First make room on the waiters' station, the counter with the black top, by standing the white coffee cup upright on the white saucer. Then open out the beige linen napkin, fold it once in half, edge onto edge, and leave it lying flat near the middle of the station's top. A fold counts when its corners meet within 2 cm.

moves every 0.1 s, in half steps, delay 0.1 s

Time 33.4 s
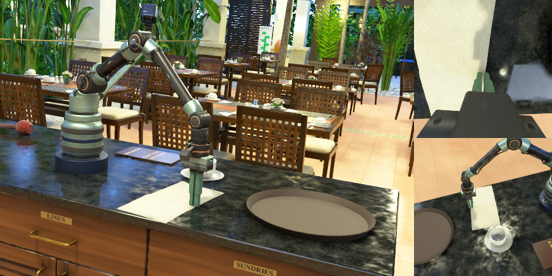C513 R502622580500600500587500450004

R501454502
R490438506500500500510
R478440514500500500504
R480464510
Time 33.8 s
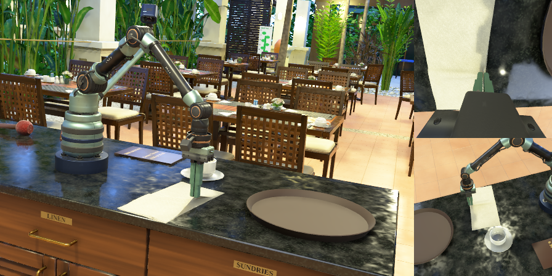C513 R502614580500600500587500450004

hold
hold
R482482510
R464466522
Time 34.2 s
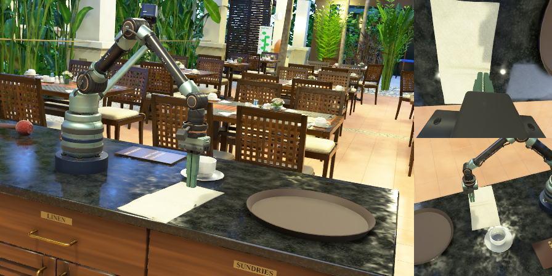C513 R499609582500600500587500450002

R462466522
R470474517
R484484509
R494494502
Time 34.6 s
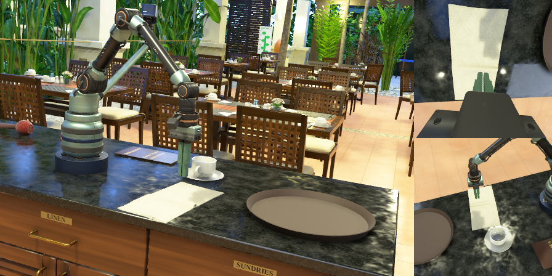C513 R492602586500600500587500450002

hold
hold
R478496514
R452494526
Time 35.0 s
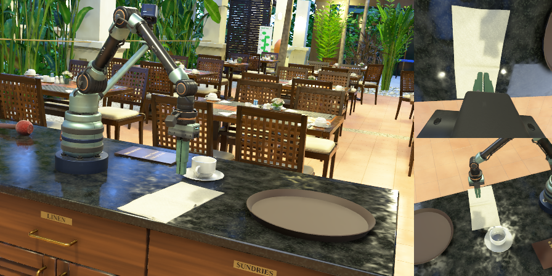C513 R489601588500600500587500450002

R438494534
R432494539
R428498541
R428502541
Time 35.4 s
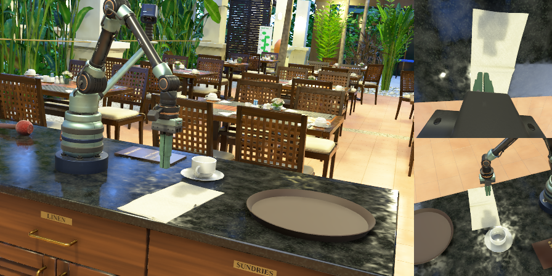C513 R477600595500600500587499450002

R428506541
R430512540
R432520539
R434526538504500505500
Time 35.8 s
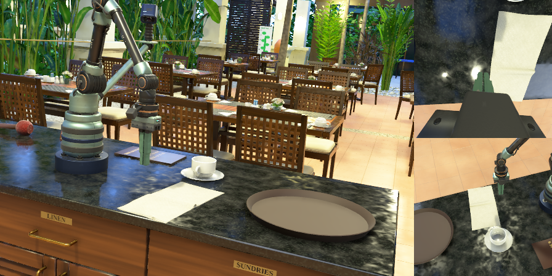C513 R459603605500600500587499450002

R436536538509500511500
R437544537515500515500
R442550533516500517500
R450552530518500516500
